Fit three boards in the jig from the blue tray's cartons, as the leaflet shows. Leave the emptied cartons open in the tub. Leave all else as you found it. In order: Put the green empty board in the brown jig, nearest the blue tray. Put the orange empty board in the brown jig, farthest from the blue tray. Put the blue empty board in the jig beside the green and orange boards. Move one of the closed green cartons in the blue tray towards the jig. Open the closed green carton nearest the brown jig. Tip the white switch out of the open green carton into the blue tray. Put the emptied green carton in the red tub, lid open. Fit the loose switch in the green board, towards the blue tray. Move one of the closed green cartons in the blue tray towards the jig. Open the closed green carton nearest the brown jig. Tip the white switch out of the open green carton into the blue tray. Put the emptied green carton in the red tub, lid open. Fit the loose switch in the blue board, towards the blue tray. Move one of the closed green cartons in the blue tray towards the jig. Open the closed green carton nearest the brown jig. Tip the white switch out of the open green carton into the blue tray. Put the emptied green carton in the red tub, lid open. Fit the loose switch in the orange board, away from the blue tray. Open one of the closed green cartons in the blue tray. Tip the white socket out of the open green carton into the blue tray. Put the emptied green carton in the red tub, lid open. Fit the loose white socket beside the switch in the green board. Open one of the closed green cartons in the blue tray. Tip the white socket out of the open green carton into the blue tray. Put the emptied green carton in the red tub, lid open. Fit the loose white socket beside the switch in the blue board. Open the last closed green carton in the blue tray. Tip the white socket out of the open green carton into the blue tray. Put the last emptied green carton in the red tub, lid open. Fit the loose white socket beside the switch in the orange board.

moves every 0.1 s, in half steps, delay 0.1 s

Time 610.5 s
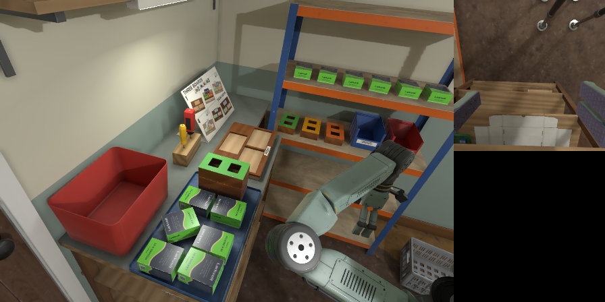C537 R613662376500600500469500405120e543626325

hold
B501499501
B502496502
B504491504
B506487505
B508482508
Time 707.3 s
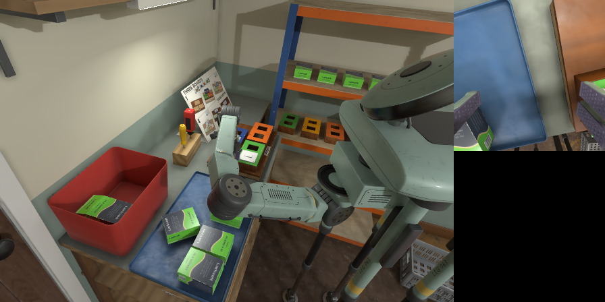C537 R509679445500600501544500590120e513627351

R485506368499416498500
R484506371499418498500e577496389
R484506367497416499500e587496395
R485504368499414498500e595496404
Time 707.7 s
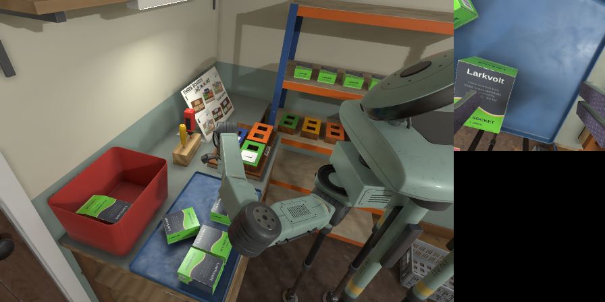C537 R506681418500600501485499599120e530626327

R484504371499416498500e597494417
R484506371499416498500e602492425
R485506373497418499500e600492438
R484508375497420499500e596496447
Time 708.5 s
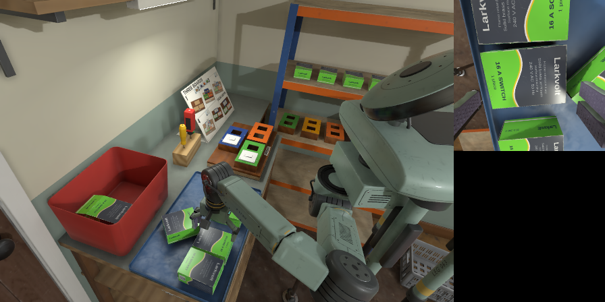C537 R501684369500600501406500533120e565625305

hold
hold
hold
R499512503
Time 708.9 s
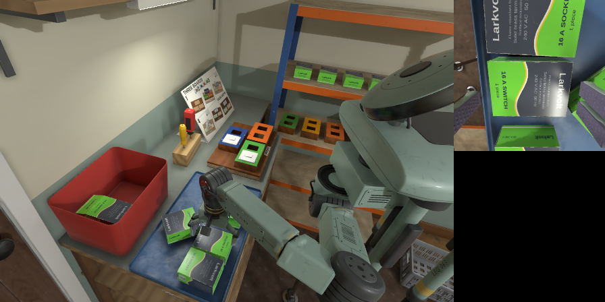C537 R501684369500600500405500532120e565624305

R499526503499500503500
R498540501
R500544500
R500542500
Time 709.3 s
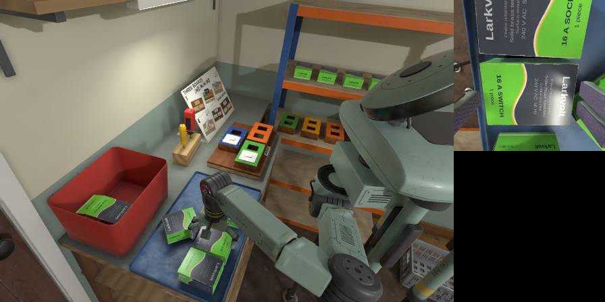C537 R500691369499600500405499531120e564627304

R500534500
R500520500
hold
hold
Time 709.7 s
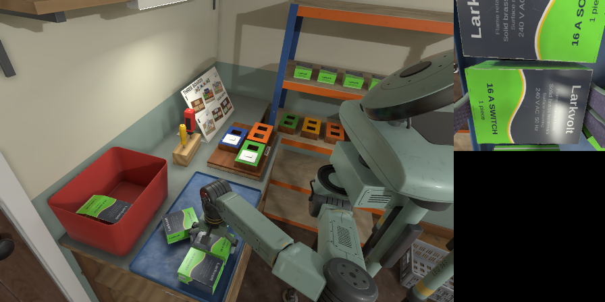C537 R500696369499600500405499532120e563629304

hold
hold
R500500500500500500486
hold
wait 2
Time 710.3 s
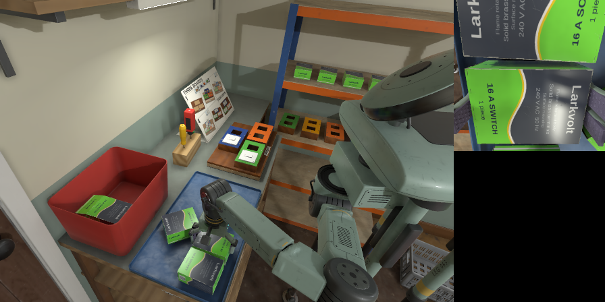C537 R500696369499600500405499532115e563629304

hold
hold
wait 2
R500494500
R501460502500502500500
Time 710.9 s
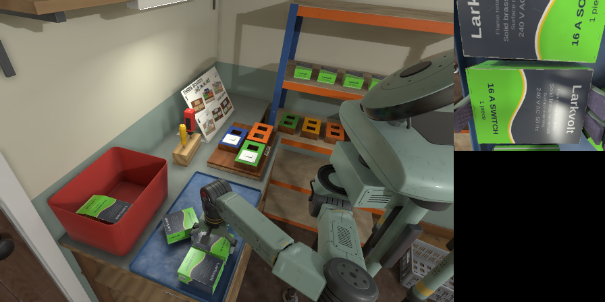C537 R500696369499600500405499532114e563629304

R500424504500508500500e501474511
R500420516500522500500e493478511
R498440529499538498500e476488514
R496466546499560498500
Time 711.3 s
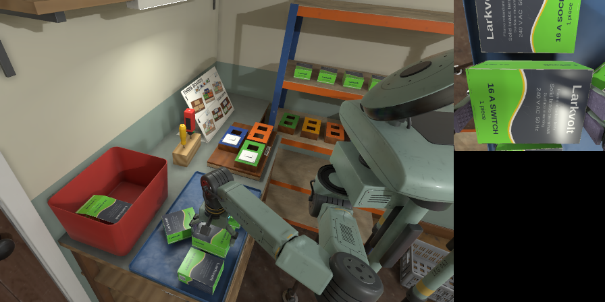C537 R501683371499600500409499541114e562624306

R497484559500578500500
R498496565500586500500
R497498566500588500500
R497500566500590500500
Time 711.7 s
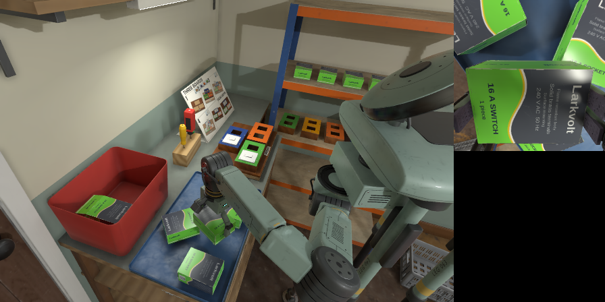C537 R500679383499600500444500583114e550627310

R497500566500590500500
R498500568500590500500e433528536
R498500568500588500500
R497500566501588502500
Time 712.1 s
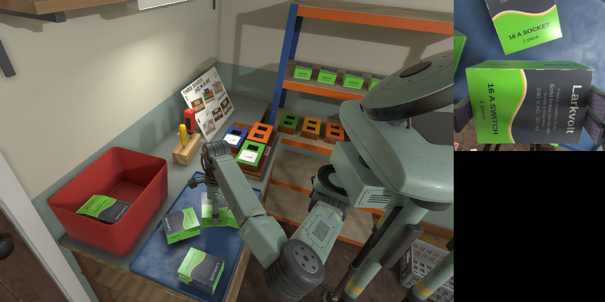C537 R499679397500600500505500600114e536632318

R497500566501590502500
R497500566500590500500e453496550
R497500566500590500500e458486552
R498500568500590500500
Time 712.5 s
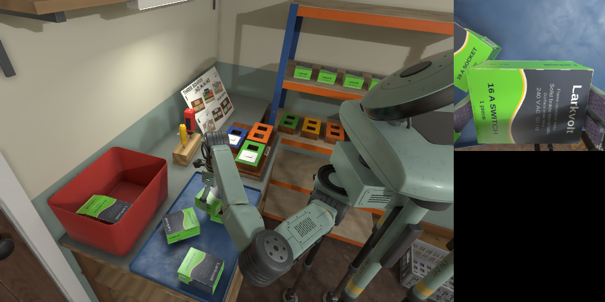C537 R498679411500600500564501577114e526633328

R498500565500588500500
R496500569500592500500
R497500566500590500500e467490556
R497506564501584502500e474486552
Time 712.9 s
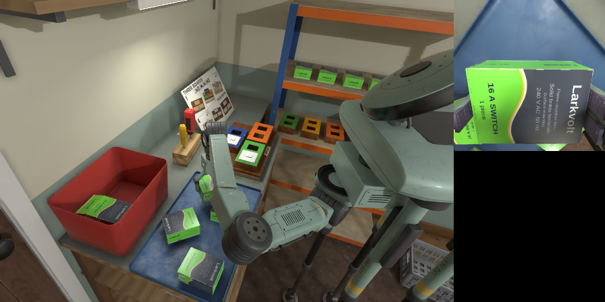C537 R497679425500600500597500523114e517634340

R499514558501578502500
R499534547500562500500
R497554532500542500500
R499570514503520501500
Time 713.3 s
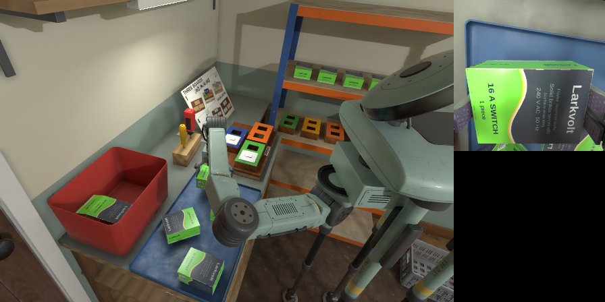C537 R497684435500600499596500473114e511637348

R500570504503508501500
R500546500
hold
R500502500
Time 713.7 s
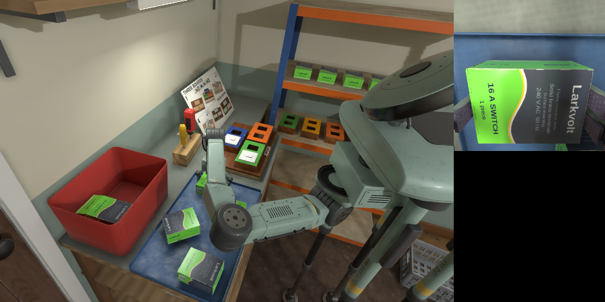C537 R497696437500600500594500467114e511642348

hold
R500500500
hold
hold
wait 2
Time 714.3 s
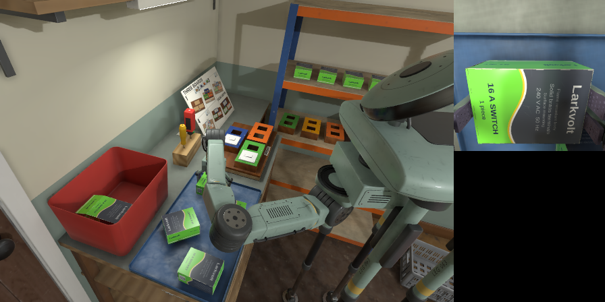C537 R497696437499600500594501467114e511642347

hold
hold
hold
R500500500500500500514
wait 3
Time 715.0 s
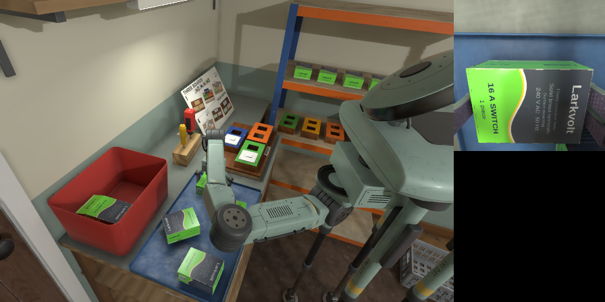C537 R497696437500600500594501467120e511642347

hold
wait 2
R500478500500498500500
R498446501498494501500
R496430500500482500500
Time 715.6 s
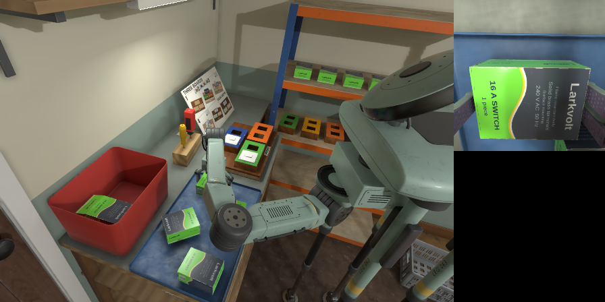C537 R497691437499600500595501469120e511640348

R492440502500466500500
R488462502500446500500
R485478506500430500500
R483488507500420500500
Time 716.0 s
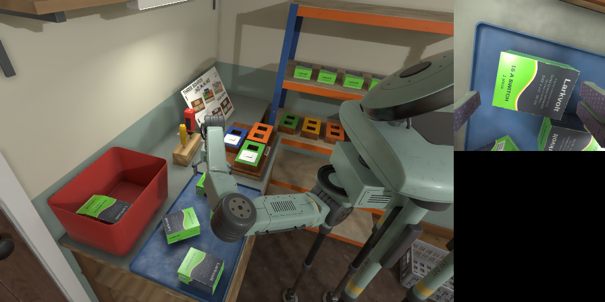C537 R494681437499600500600501504120e512632349

R481490506500418500500
R481492506500418500500
R482492505502416499500
R482492505500418500500
